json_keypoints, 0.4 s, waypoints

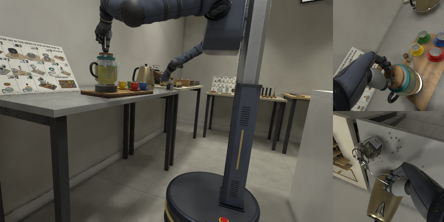R 545 -481 918, 85 -53 -1, -4 -4 -100, 0, tips 15 41 125, 23 54 125, 7 53 124, -10 43 56, -22 42 51. L 625 157 1051, 0 0 -100, -76 65 0, 20, tips 15 -30 124, 24 -64 125, 6 -66 125, -10 -42 56, -22 -41 51. Base. Camera -29 1023 931, 31 -93 -19, -94 -33 7
{"right": {"points": [443.5, -417.2, 919.9, 545.6, -480.4, 928.2, 544.7, -481.3, 908.2], "thumb": [15.1, 41.2, 124.8], "index": [23.4, 54.4, 125.1], "middle": [6.6, 53.3, 124.5], "ring": [-10.0, 43.1, 56.2], "little": [-21.8, 41.7, 50.7]}, "left": {"points": [624.9, 156.8, 1170.7, 609.8, 169.8, 1050.7, 640.1, 144.0, 1050.7], "thumb": [15.5, -30.0, 124.0], "index": [24.3, -64.1, 124.7], "middle": [6.1, -65.6, 125.4], "ring": [-10.0, -42.1, 56.2], "little": [-21.7, -41.4, 50.8]}, "base": [0.0, 0.0, 0.000]}

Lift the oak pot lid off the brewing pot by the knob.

{"right": {"points": [446.5, -412.9, 916.1, 549.6, -474.6, 924.0, 546.9, -478.3, 904.5], "thumb": [17.3, 49.6, 122.3], "index": [23.1, 50.8, 123.8], "middle": [6.4, 49.2, 123.0], "ring": [-10.1, 43.3, 56.1], "little": [-21.4, 41.7, 50.6]}, "left": {"points": [625.5, 157.0, 1171.3, 615.1, 165.1, 1051.3, 634.7, 148.7, 1051.3], "thumb": [16.5, -48.0, 118.0], "index": [22.8, -55.8, 122.2], "middle": [5.9, -54.7, 121.4], "ring": [-9.5, -40.9, 57.3], "little": [-21.3, -41.5, 50.7]}}
